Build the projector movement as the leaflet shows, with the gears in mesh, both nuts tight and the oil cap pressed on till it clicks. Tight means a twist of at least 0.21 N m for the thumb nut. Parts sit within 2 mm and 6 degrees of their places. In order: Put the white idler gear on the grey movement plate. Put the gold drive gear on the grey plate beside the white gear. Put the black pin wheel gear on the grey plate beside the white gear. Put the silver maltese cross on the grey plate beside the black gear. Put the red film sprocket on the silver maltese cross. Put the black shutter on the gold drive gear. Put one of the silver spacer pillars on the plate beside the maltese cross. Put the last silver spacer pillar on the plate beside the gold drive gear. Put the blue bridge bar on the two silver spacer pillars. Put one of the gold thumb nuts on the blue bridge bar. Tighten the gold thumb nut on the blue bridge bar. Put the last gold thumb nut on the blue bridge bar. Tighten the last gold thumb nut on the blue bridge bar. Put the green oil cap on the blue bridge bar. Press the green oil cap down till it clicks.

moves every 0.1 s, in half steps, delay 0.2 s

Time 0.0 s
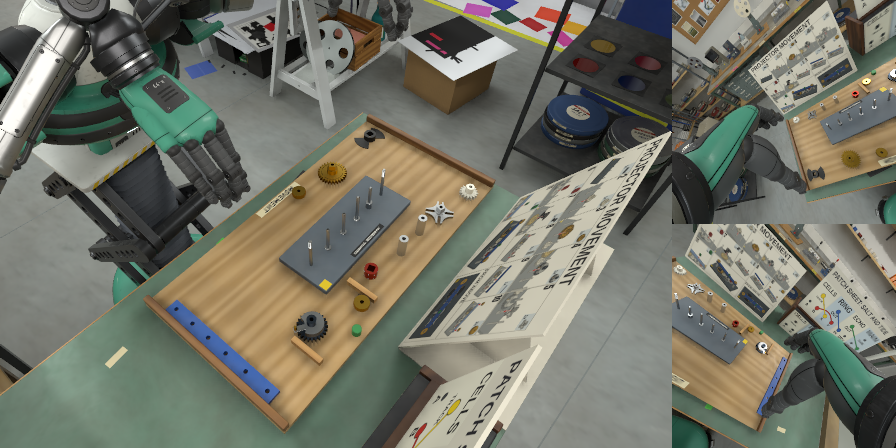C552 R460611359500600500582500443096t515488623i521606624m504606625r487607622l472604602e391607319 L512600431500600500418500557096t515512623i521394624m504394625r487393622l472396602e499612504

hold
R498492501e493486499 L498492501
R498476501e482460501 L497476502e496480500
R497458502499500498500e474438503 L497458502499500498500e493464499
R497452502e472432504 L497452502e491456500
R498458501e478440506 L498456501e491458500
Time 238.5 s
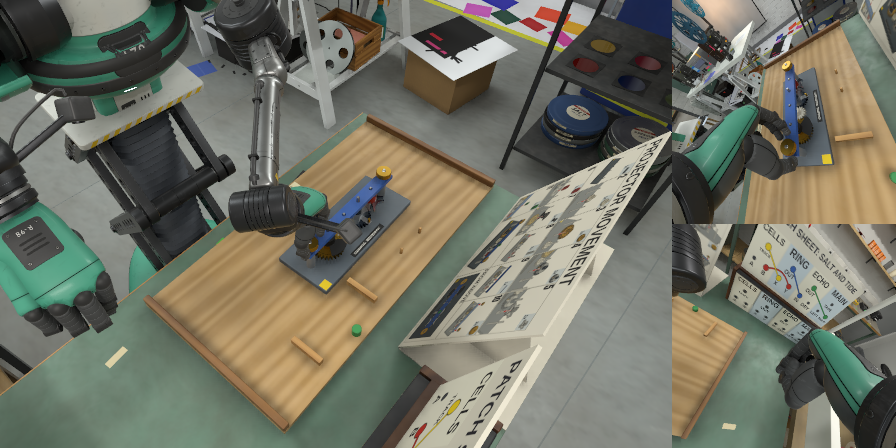C552 R440615311500600500571500430000t521544580i517548624m506544575r490540566l478538559e342595338 L491656363500600500469500405034t515478624i523428626m506429625r490460566l478461559e470597420

Lt500495500i500506500m500504500
Li500506500m500504500
L498500501t500496500i500506500m500504500
Lt499496500i500506500m500504500
Lt499501500i500506500m500504500
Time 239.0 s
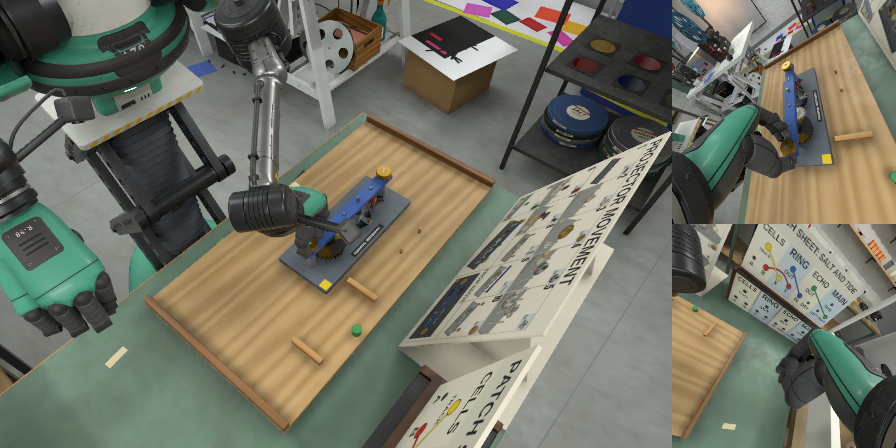C552 R439615311500600500571500430000t521544580i517548624m506544575r490540566l478538559e342595338 L491656363500600500469500405026t516474624i523434626m506432625r490460566l478461559e470597421

L500500500500502500500i500501499m500505500
L500500500500516500500t500492498i499505498m500502499
L500500500500534500500t502478494i498511496m500507497r500500497l501500498
L498500501500564500500t503469489i498516495m499511495e562486534
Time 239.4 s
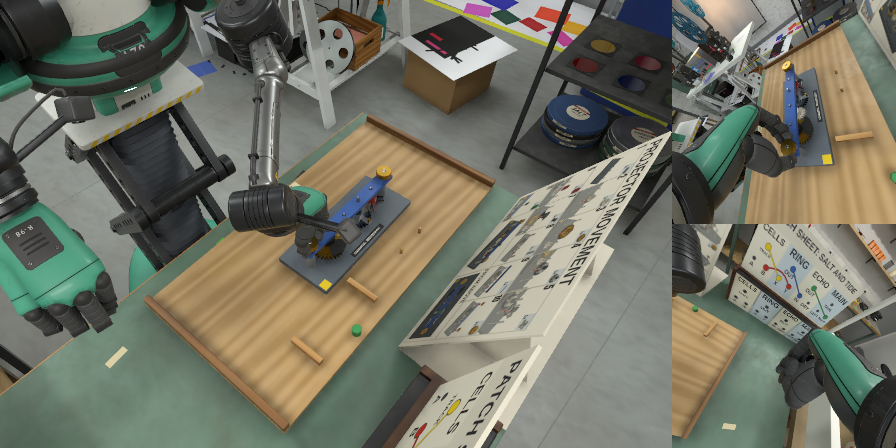C552 R440615311500600500571500430000t521544580i517548624m506544575r490540566l478538559e342595338 L491656363501600500469500405023t515475625i524437626m506436625r490460566l478461559e471597421

L500500500500590500500m499511495r500500497l501499497e575492547
L500498500498604501500t502470488i498516494m499512494r500500497
L500498503500606500500t501469488i497517494m500514494r500500497l501500498
L500498503500606500500r500500497l500500498
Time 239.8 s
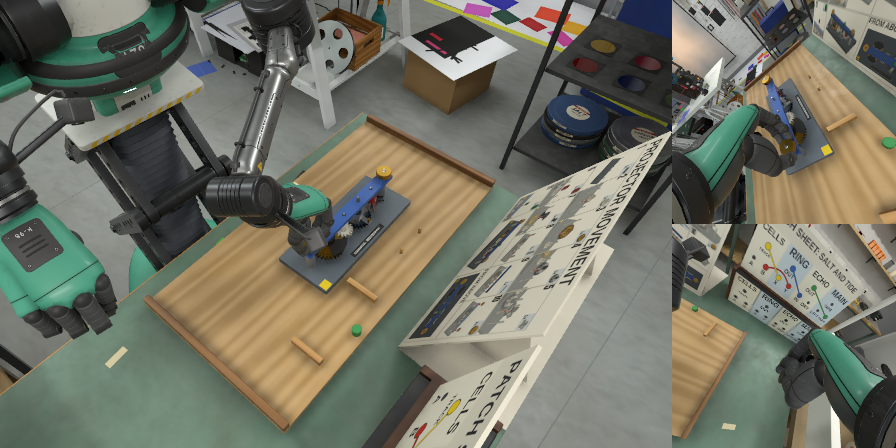C552 R439615311500600500571500430000t521544580i517548624m506544575r490540566l478538559e342595338 L491656363501600500432501427018t517471624i524438625m506437625r490460563l479461557e482595427

L500498503500606500500t501469487i496516494r500500497l500500498
L501498504500606500500l500500498
L501498504500606500500r500499497l500499498
L501498504500606500500e549488581
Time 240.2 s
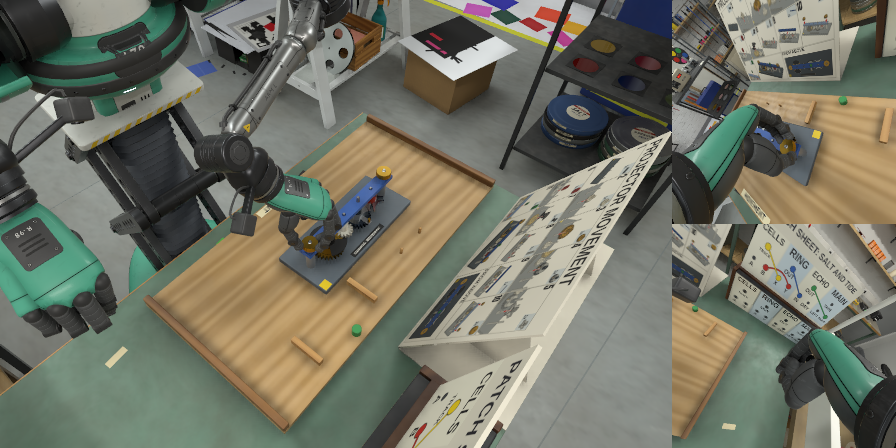C552 R439615311500600500571500430000t521544580i517548624m506544575r490540566l478538559e342595338 L491656363500600499400500495018t517471624i525439625m506437625r490460560l479460554e495589440

L503498503500606500500
L504498505500606500500r499499499l500499499e535498577
L504498505500604500500
L505498503498594501500
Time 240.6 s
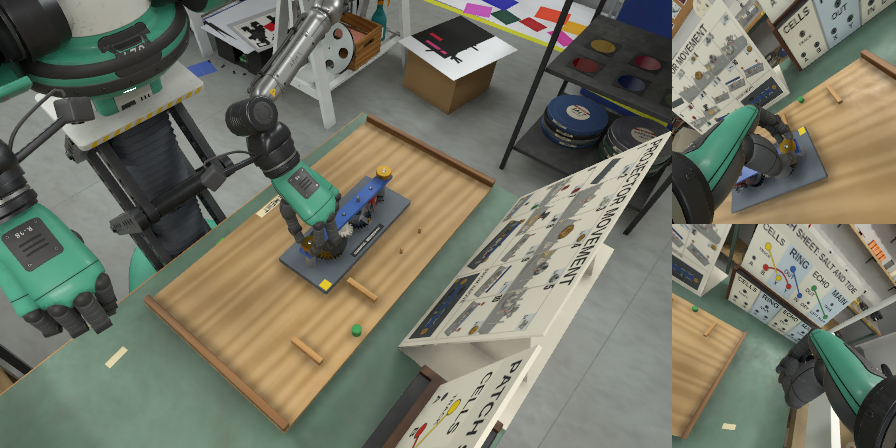C552 R439615311500600500571500430000t521544580i517548624m506544575r490540566l478538559e342595338 L491656363500600500425500566017t517470624i525439626m506436625r491459557l479459552e506587456

L504498502498586501500t500471488m500515493r500499499
L504498502498582501500
L506498501498580501500
L506498501498578501500
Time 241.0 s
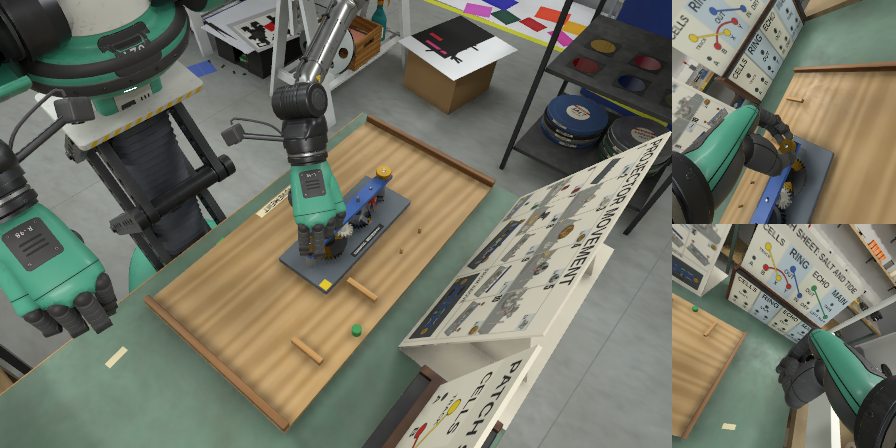C552 R439615311500600500571500430000t521544580i517548624m506544575r490540566l478538559e342595338 L491656363500600500485500599017t517470624i525439626m506436625r490458557l478458551e510589467

L504498499500582500500e496566483
L506500498501590502500
L506500498501596502500
L504500499501602502500
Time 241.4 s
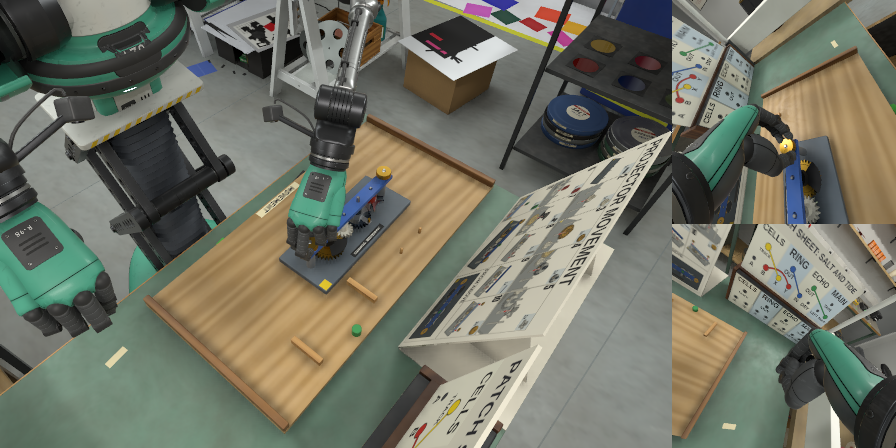C552 R439615311500600500571500430000t521544580i517548624m506544575r490540566l478538559e342595338 L491656363501600500543500590018t517470624i524439626m506436625r490458556l478458551e510598467

L503500497501606502500
L503500497501606502500
L503500497501596502500e420484390
L502500496500578500500
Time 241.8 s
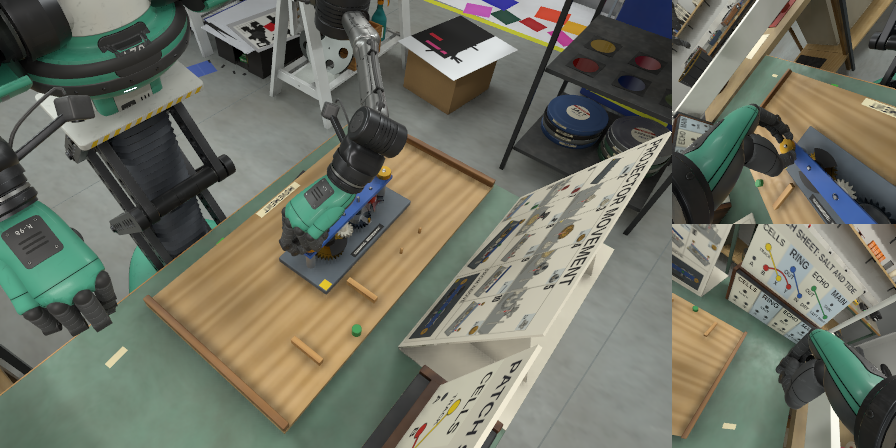C552 R439615311500600500571500430000t521544580i517548624m506544575r490540566l478538559e342595338 L491656363500600500592500539017t517470624i525439626m506436625r490458556l478458551e503605451

L500498497500550500500
L500498497502522499500
L500500497502506499500
Lt499471488r500499500
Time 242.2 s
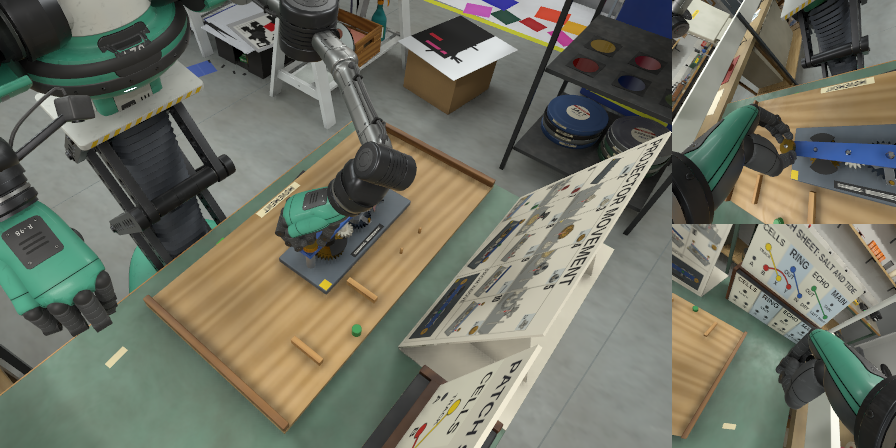C552 R439615311500600500571500430000t521544580i517548624m506544575r490540566l478538559e342595338 L491656363499600499599500484017t517470624i525439626m507436625r490458556l478458551e489603433

hold
L500500497500496500500t499485495i498509497m500508496
L500500497501490502500t501500500i500499500m500501500r500501500
L500500497501484502500t500501500m500499500
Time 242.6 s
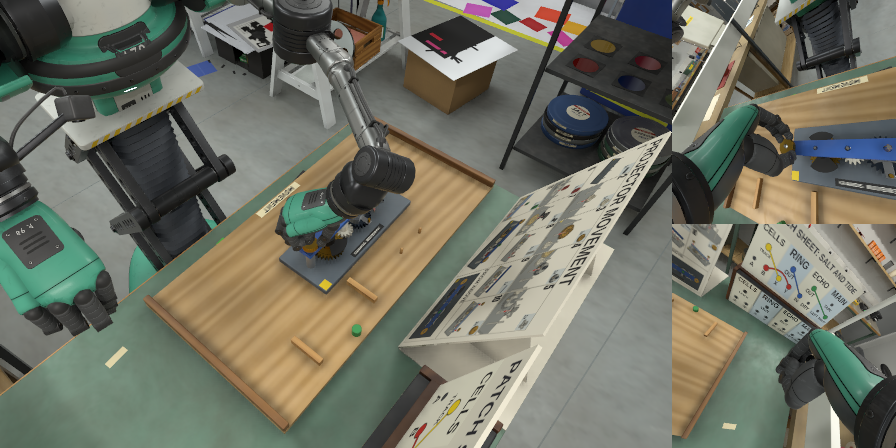C552 R439615311500600500571500430000t521544580i517548624m506544575r490540566l478538559e342595338 L491656363500600500598500481017t517470624i524439626m507435625r490457556l478458551e488603432

L499500498500482500500t500501500i500499500m500499500
L499500498500472500500t500501500i500499500m500498500
L499500498500456500500t500502500i499498500m500498500
L500500500500434500500t499507500i500491499m500493500r500501502l500501501e559504575
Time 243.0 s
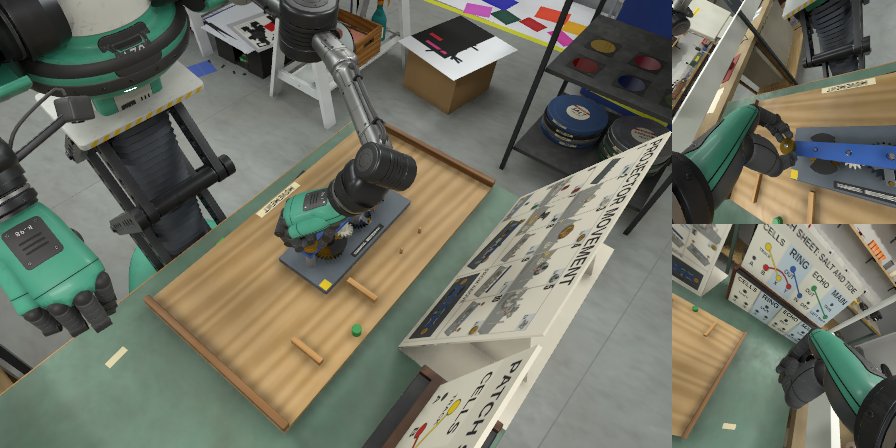C552 R439615311500600500571500430000t521544580i517548624m506544575r490540566l478538559e342595338 L491656363500600500599500490022t517472624i525436626m507433625r490458556l478458551e491603435

L501500502498410501500t498507500i499491499m500496500r500501506l501503503
L501498502500394503500t498504500i499494499r500501506l500502505e562496607
L500498503500390503500t499500500i499499500l500501503
L498498501498394501500t499499500i500502500r500500502l500500502e536470584
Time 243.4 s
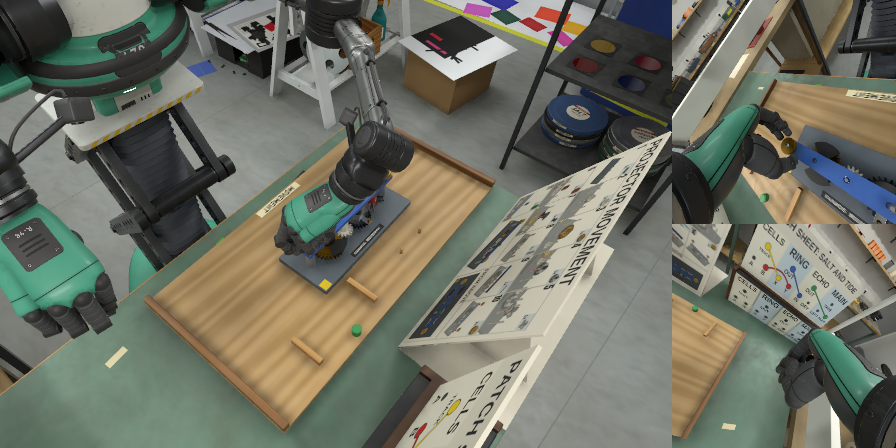C552 R439615311500600500571500430000t521544580i517548624m506544575r490540566l478538559e342595338 L491656362501600500594499534034t517478624i525429625m507428625r490459559l478460553e502604449

L498500501496404501500r500500502l501500502
L498500501498412501500i500501500
L500500500498416501500r500500502
L499498498498418501500r500500502l500500502
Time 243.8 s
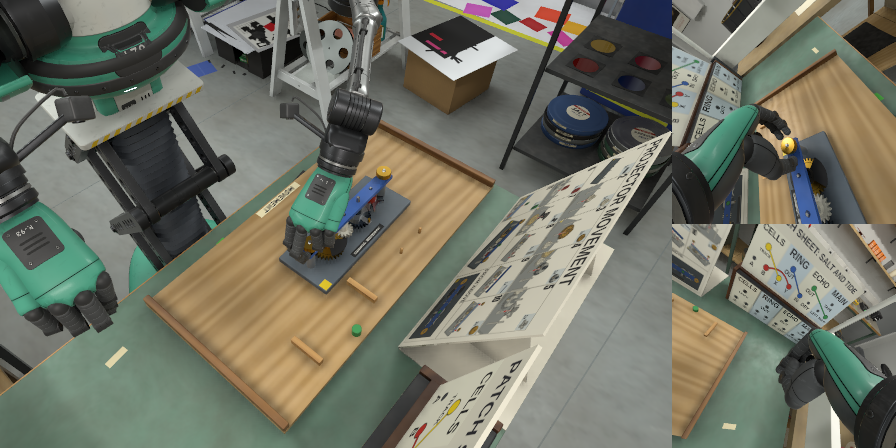C552 R440615311500600500571500430000t521544580i517548624m506544575r490540566l478538559e342595338 L492656363500600500545500589035t515478624i524428625m507428625r490459563l478461556e510599466

L499500498500416500500
L500500500500408500500
L500500500500400500500l500500501
L499498498500394500500
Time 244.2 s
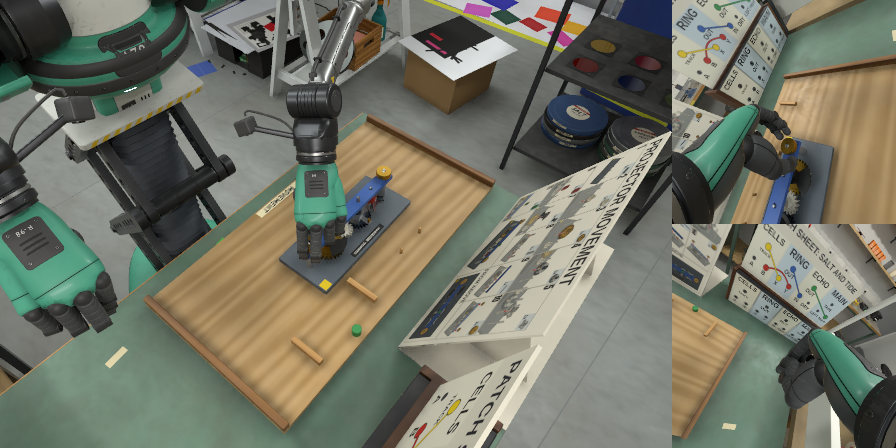C552 R440615311500600500571500430000t521544580i517548624m506544575r490540566l478538559e342595338 L491656363500600500487500599034t515478624i524429625m507428625r490459566l479461559e511592468

L500498497502390499500e467500419
L502500499502388499500
L500500500502388499500e450506411
L498500501503388500500
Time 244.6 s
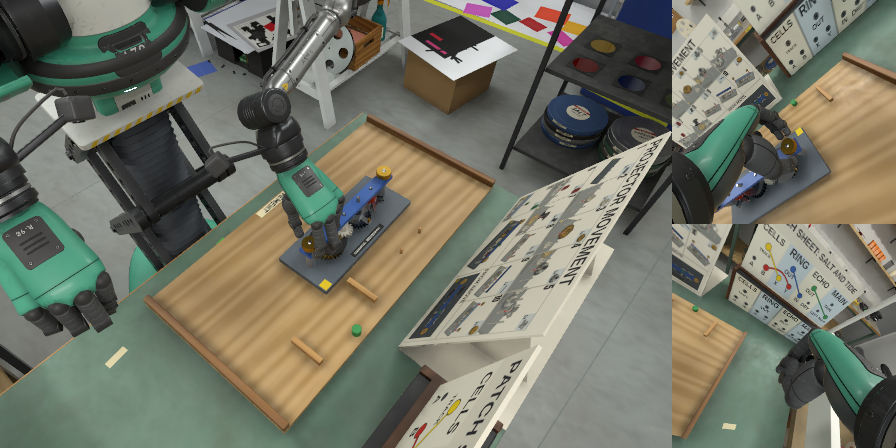C552 R440615311500600500571500430000t521544580i517548624m506544575r490540566l478538559e342595338 L491656363499600499423500564034t515478624i524429625m507428625r490459566l479461560e507592457

L498500501503388500500
L500502503504388502500e434520423
L498502501504388502500e426508426
L498498501503390500500
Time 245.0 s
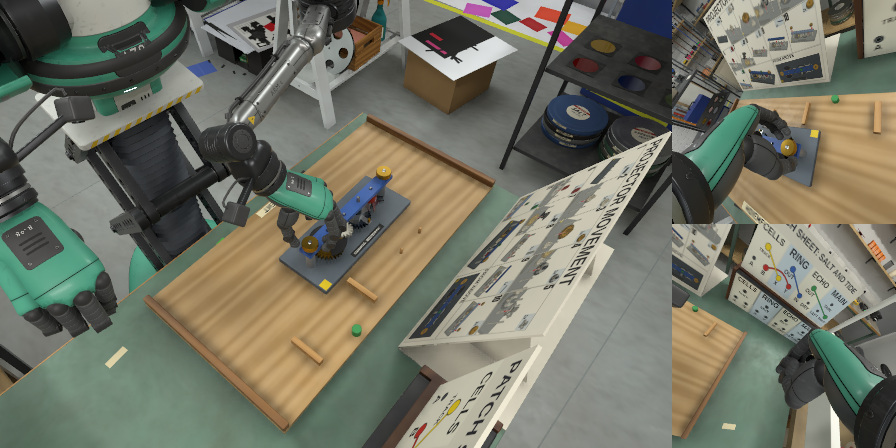C552 R439615311500600500571500430000t521544580i517548624m506544575r490540566l478538559e342595338 L492656363500600498401500489034t515478624i524429625m507428625r490459566l479461560e496595440

L497500503503394500500e419504440
L498502504503408500500e421492448
L500496500500428500500e427490459
L500496500500458500500
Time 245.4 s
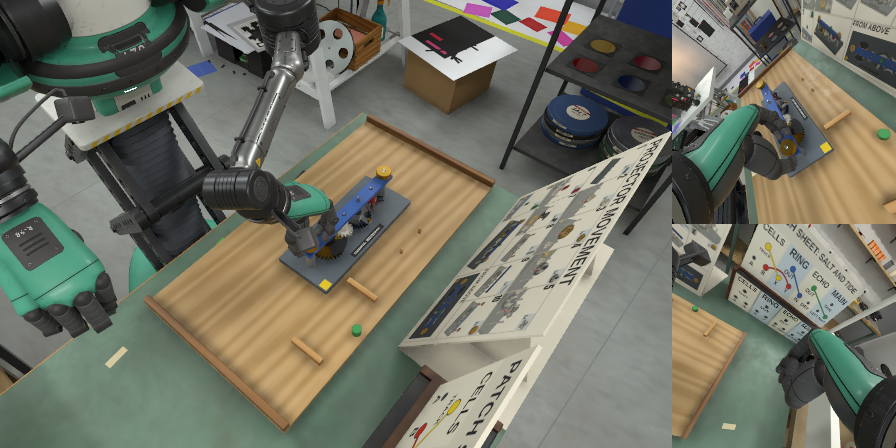C552 R440615311500600500571500430000t521544580i517548624m506544575r490540566l478538559e342595338 L491657363500600500439500421034t515478624i524429625m507428625r490459566l479461560e481597426

hold
L500502503500498500500
L501500502
hold
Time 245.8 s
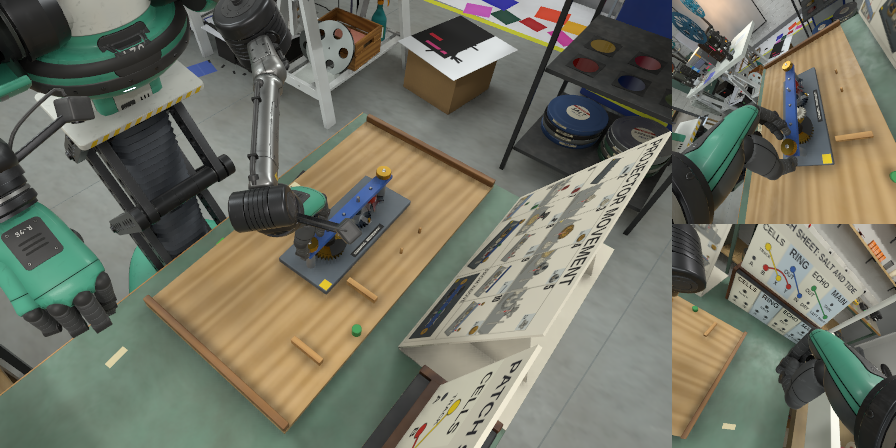C552 R439615311500600500571500430000t521544580i517548624m506544575r490540566l478538559e342595338 L491656363500600500469500405034t515478624i524429625m507428625r490459566l479461560e470597420

Lt500498500i500502500m500503500
Lt500496500i500504500m500505500
Lt500496500i500504500m500505500
Lt500496500i500504500m500505500
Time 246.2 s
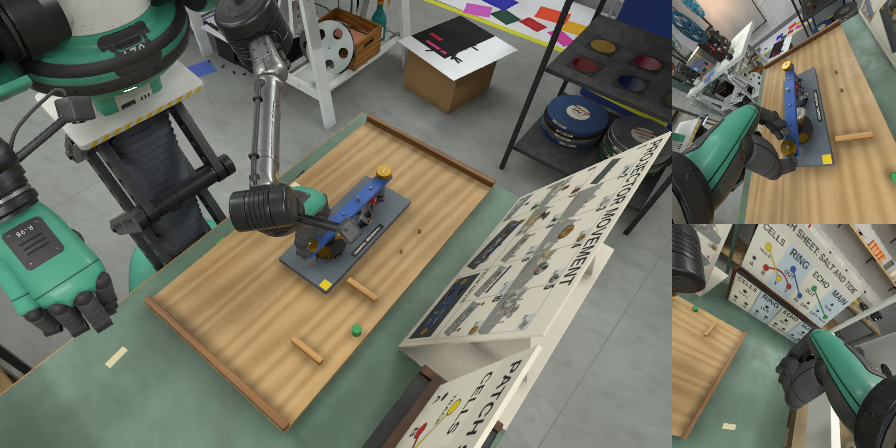C552 R440615311500600500571500430000t521544580i517548624m506544575r490540566l478538559e342595338 L491656363500600500469500405034t515478624i524429625m507429625r490459566l479461560e471597421

Lt500496500i500504500m500505500
Lt500499500i500504500m500505500
Lt500501500i500505500m500501500
Li500505500
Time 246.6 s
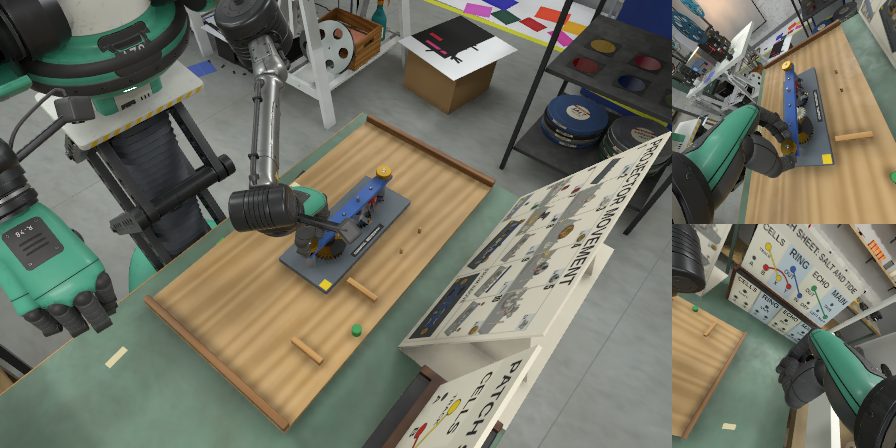C552 R440615311500600500571500430000t521544580i517548624m506544575r490540566l478538559e342595338 L491656363500600500469500405024t515474624i524434625m507435626r490459566l479461560e471597421

L500500500500502500500t500499500i500501500m499502499
L500500500500516500500t501487497i499505498m499508497r500500499l500500499
L498500501500536500500t502477493i498509496m499512495r500500497l501500497
L498502501500568500500t502476492i498511496m500512495e563490536
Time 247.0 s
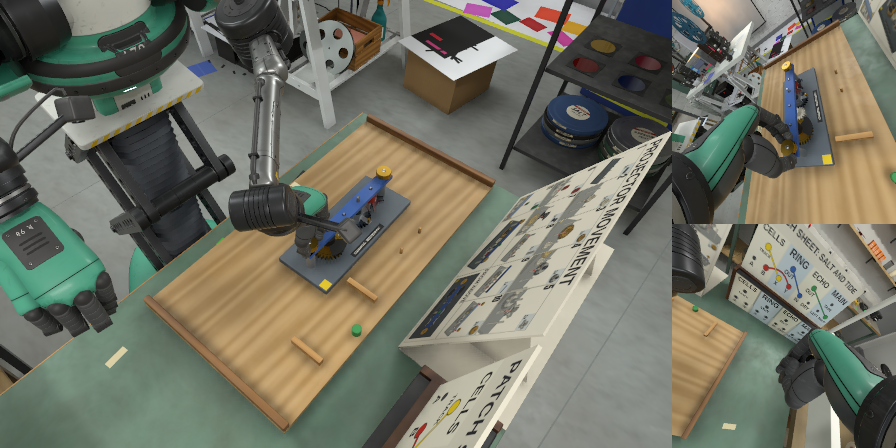C552 R440615311500600500571500430000t521544580i517548624m506544575r490540566l478538559e342595338 L491656363500600500468500405023t515475624i524437626m506436626r490459566l479461560e471597421

L500500500500596500500t501477493r500500497l501499497e579494552
L500498500498610501500t500476492i498512496m500511495r500500497l501500497
L500498500500612500500t501473490i498513495m499513494
L498498501500612500500t502470489i498514495m499515494r500500497l500500498
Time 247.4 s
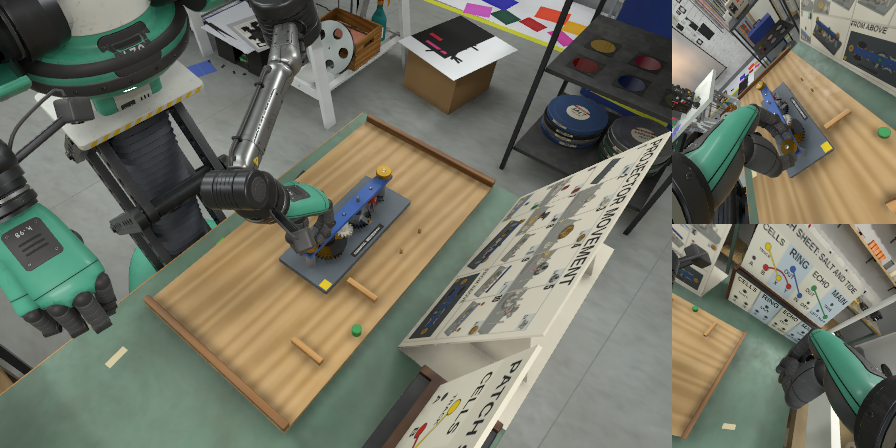C552 R439615311500600500571500430000t521544580i517548624m506544575r490540566l478538559e342595338 L491656363500600500423500436019t516472624i524438625m506438625r490459562l479461556e482594428

L498500501500612500500t502469488i497515495m499515493l500500498
L498498501500612500500r499500497l500500498
L498500501500614500500l500499498
L500500503500614500500e550490589
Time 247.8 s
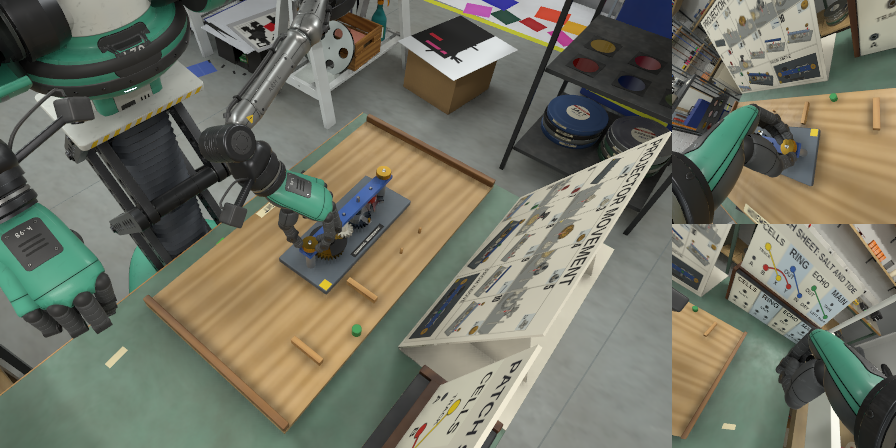C552 R439615311500600500571500430000t521544580i517548624m506544575r490540566l478538559e342595338 L491656363500600500401500512018t516472624i524438625m506438625r491460559l479461553e497589441

L500500503500612500500t501470488i498516494r500499498
L500500503498608501500
L500500503500604503500t500470488r500499499l500499499e523508559
L500500503500596503500
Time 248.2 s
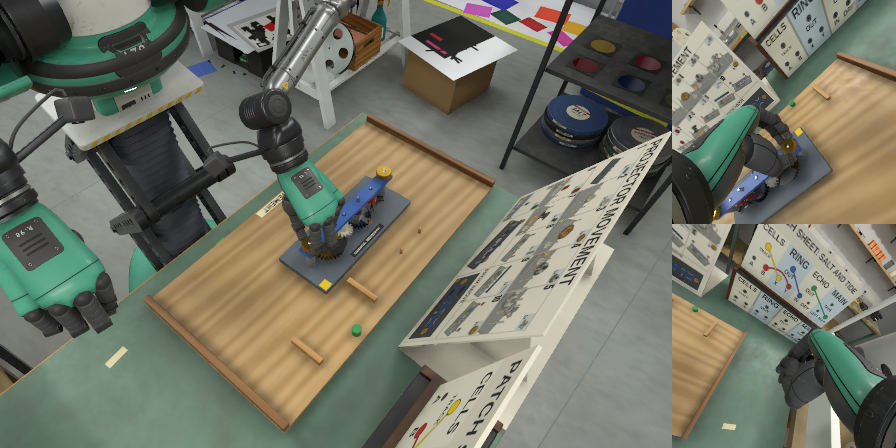C552 R440615311500600500571500430000t521544580i517548624m506544575r490540566l478538559e342595338 L491656363501600500441501581018t516471624i524438625m505438625r490459557l479460552e507587458

L501500502498584501500
L501500502498578501500t501471489m500517493r500498499l500499500
L501498502500578500500
L502498499501580502500e497562484
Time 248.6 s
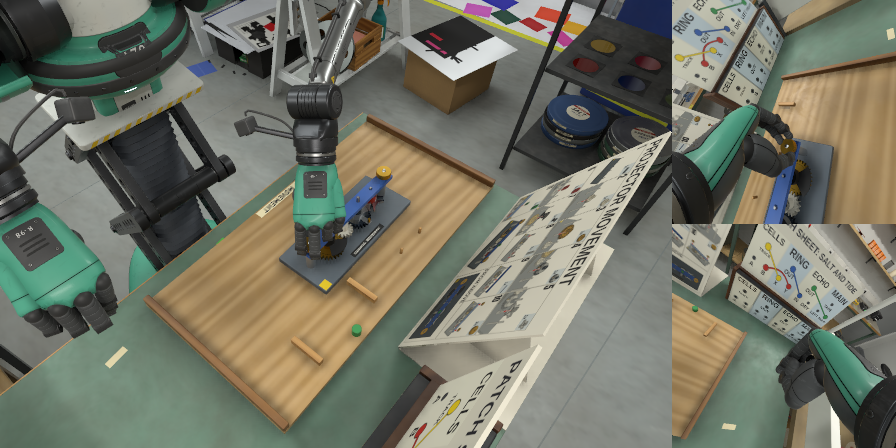C552 R440615311500600500571500430000t521544580i517548624m506544575r490540566l478538559e342595338 L491656363501600499504501600018t515471624i525438625m505437625r490459556l478459551e510589468

L502500499501580502500e490576472
L501500502500576503500
L501500502500568503500
L501500502501558502500
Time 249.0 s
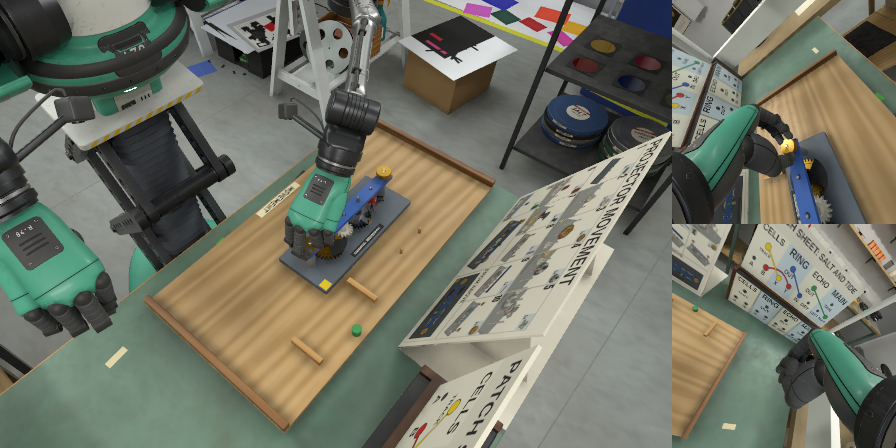C552 R440615311500600500571500430000t521544580i517548624m506544575r490540566l478538559e342595338 L491656363501600499558500582018t515471624i525438625m506438626r490457556l478458551e510601465

L501500502501550502500
L501500502501544502500
L501500502503536500500
L500500503502530499500
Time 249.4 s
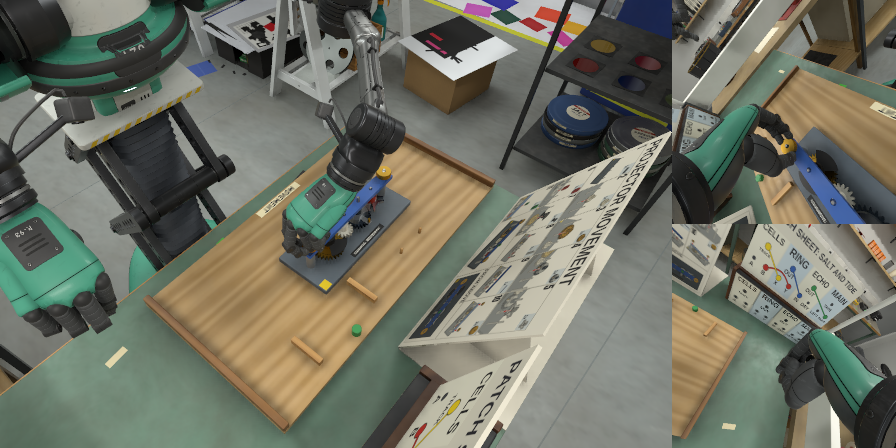C552 R439615311500600500571500430000t521544580i517548624m506544575r490540566l478538559e342595338 L491656363500600499585501552018t516471624i525438625m506438626r490457556l478458551e506606457

L500500503502526499500
L500500503500526500500
L500500503500524500500
L500500503502524499500t497470488m500515493
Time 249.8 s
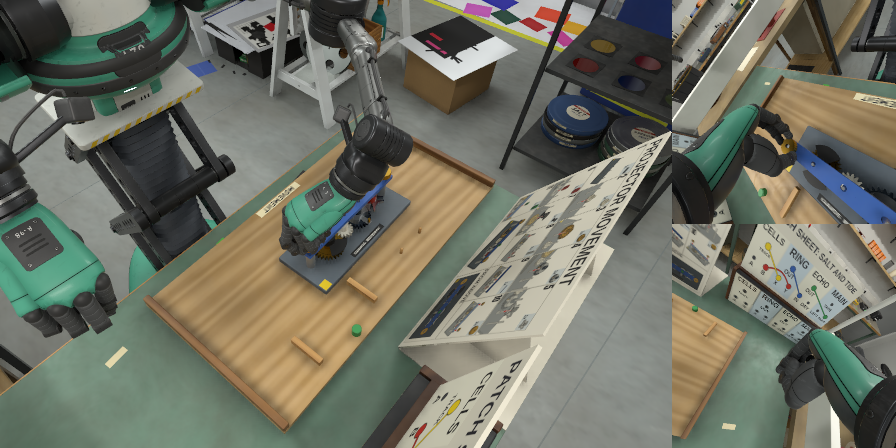C552 R439615311500600500571500430000t521544580i517548624m506544575r490540566l478538559e342595338 L491656363500600499594501533018t517471624i525438625m505438626r490457556l478458551e502606450

L500500503502524499500
L500500503503526500500
L501500504503526500500e478488467
L501500504502526499500
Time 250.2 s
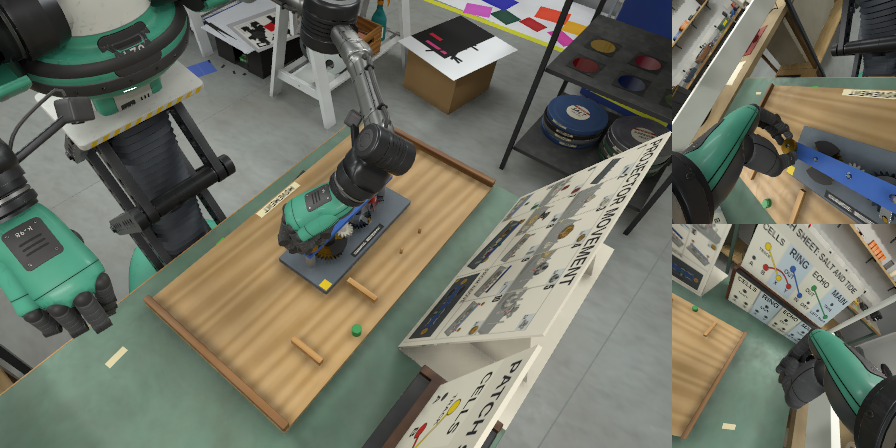C552 R439615311500600500571500430000t521544580i517548624m506544575r490540566l478538559e342595338 L491656363500600499599501516018t518471624i524437625m505438626r490457556l478458551e499606445

L501500504499524498500t495470488
L501500504500524500500
L501500504502526499500
L501500504502526499500
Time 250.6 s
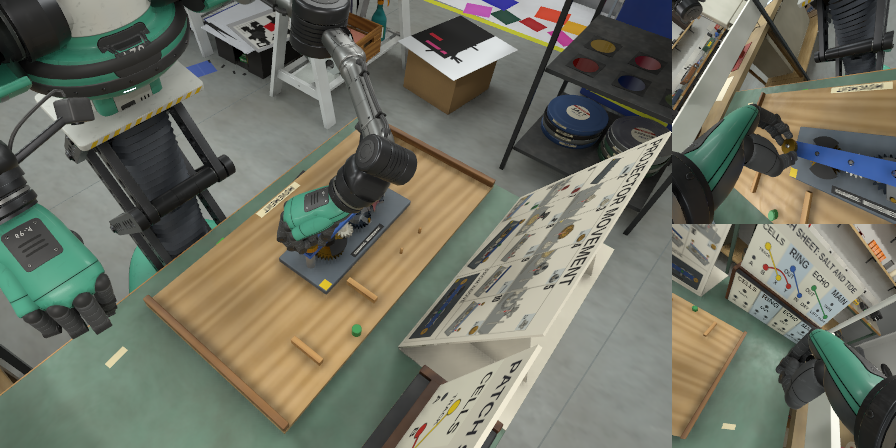C552 R439615311500600500571500430000t521544580i517548624m506544575r490540566l478538559e342595338 L491656363499600499600501499018t518471624i524437625m505439626r490457556l478458551e495604439

L501500504502524499500
Lt493470488
L500498503502506499500
hold
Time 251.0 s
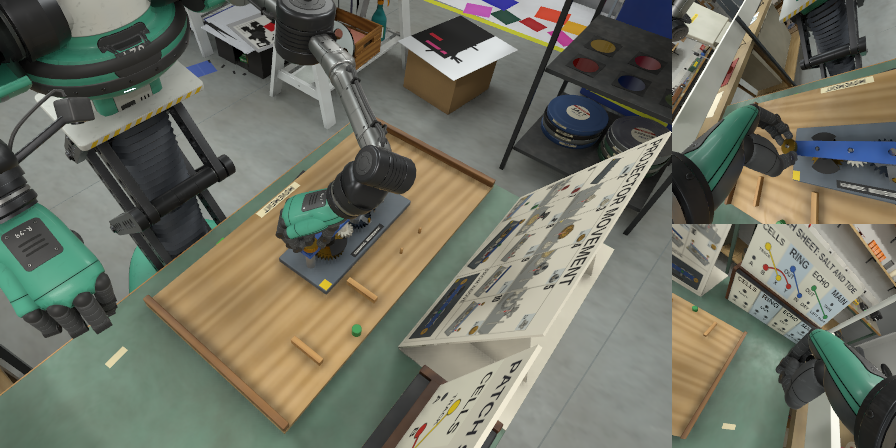C552 R439615311500600500571500430000t521544580i517548624m506544575r490540566l478538559e342595338 L491656363499600500599501483018t518471624i524437625m505439626r490457556l478458551e489603433

hold
L501500502502496499500t497479493i497512496m500510495
L501500502500490500500t498494499i499503499m500503499
L501500502499486498500t500501500i500499500m500499500
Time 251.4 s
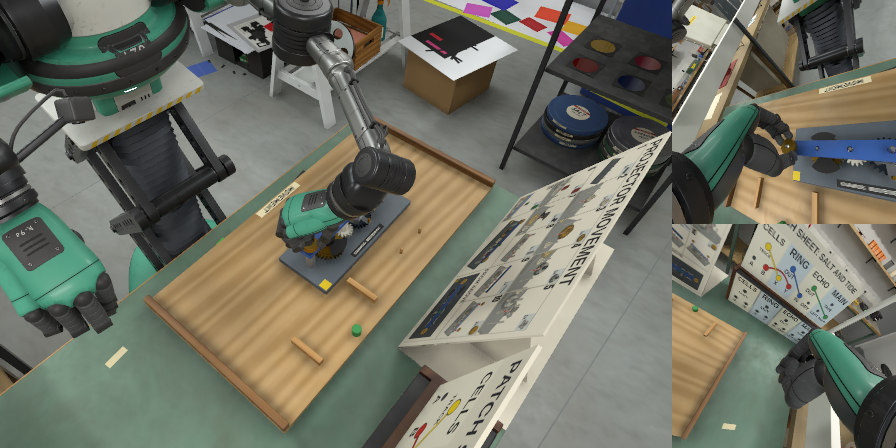C552 R440615311500600500571500430000t521544580i517548624m506544575r490540566l478538559e342595338 L491656363499600500598501483018t518471624i525437625m505439626r490457556l478458551e488603432

L501500502499480498500t500501500i501499500e531496529
L501500502500466500500t500502500i500499500m500498500
L501500502500450500500t499502500i500498500m500498500
L501500502500442500500t499506500i500494500m500493500r500501502l500501501
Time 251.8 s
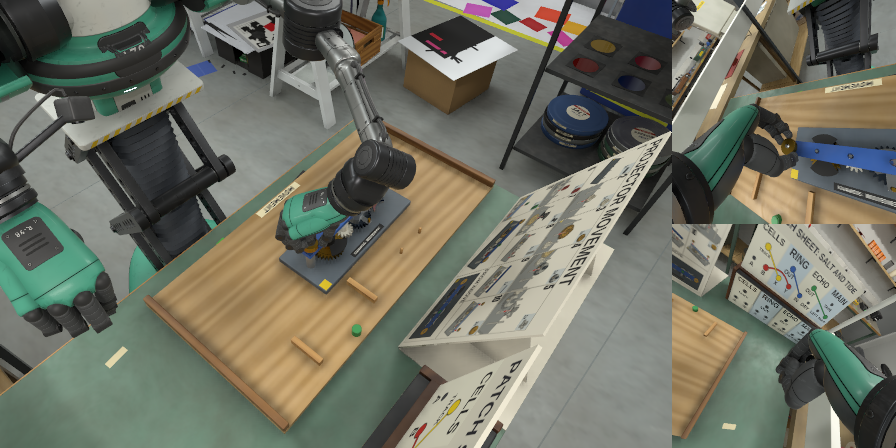C552 R439615311500600500571500430000t521544580i517548624m506544575r490540566l478538559e342595338 L491656363500600500600500495022t518473624i525435626m505437626r490457556l478458551e492603436

L500498500498440501500t498504500i500493500m501491499r500502504l501502503
L498498501500438503500t498503500i499495500r500503505l501502506
L498498501500442503500m501498500r500501506l500501504e534496560
L498498501498464501500t499500500
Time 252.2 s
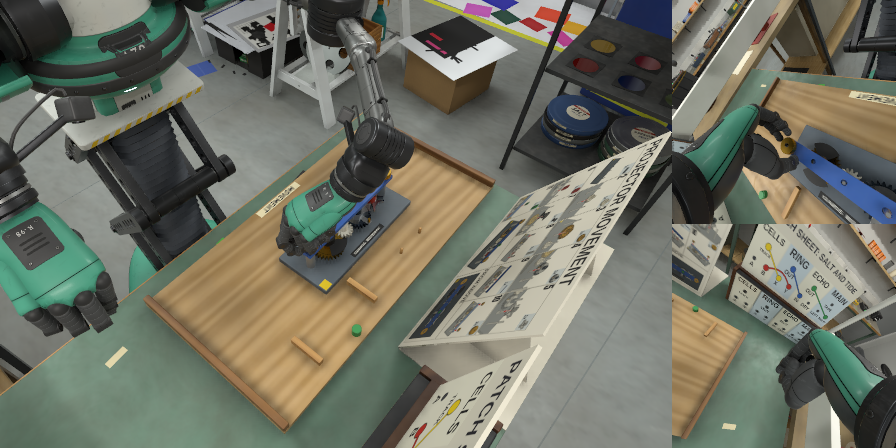C552 R440615311500600500571500430000t521544580i517548624m506544575r490540566l478538559e342595338 L491656363500600500594500535034t517478624i525429626m505429625r490459558l478460553e501605448

L499498498498486501500t499500500r500500504l500500502
L499500498
Lr500500502
Ll500500501
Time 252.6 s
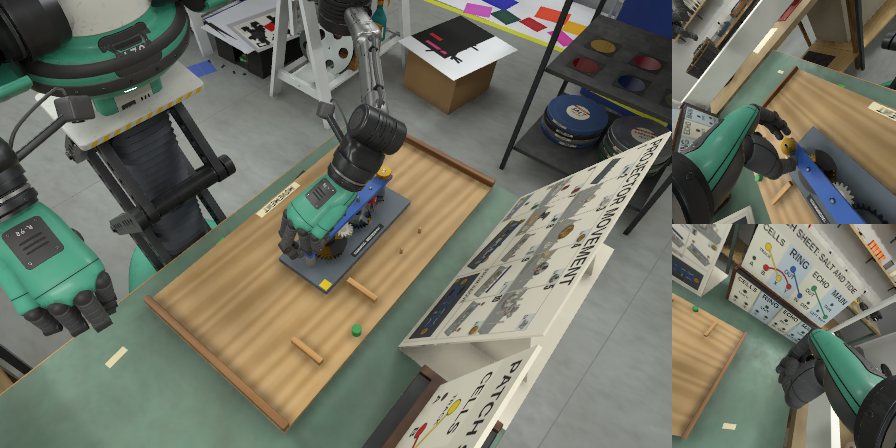C552 R439615311500600500571500430000t521544580i517548624m506544575r490540566l478538559e342595338 L491656363499600500584501555035t516478624i524428626m506428626r490460564l478460557e506604456

Lr500500501l500500501
Lt500495500i500506500m500506500l501501502
hold
Lt500495500i500506500m500506500
Lt499495500i500506500m500506500
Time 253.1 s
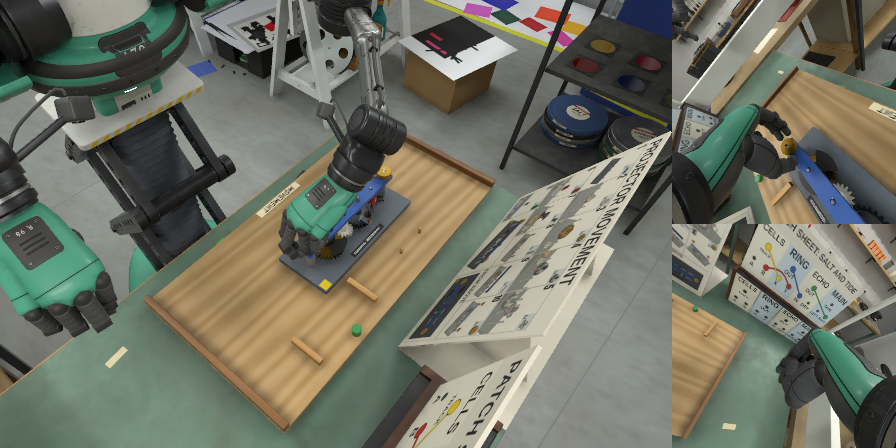C552 R440615311500600500571500430000t521544580i517548624m506544575r490540566l478538559e342595338 L491656363499600500584501555030t515476624i524431626m506431626r490460566l479461559e506604456

Li500506500m500506500
Lt500499499i500502499m500502499
Lt501488497i499506498m500506497r500500499l500500499
Lt502475491i498511495m500511494r500500497l500500497
Lt503467487i497516494m499515493l501500497
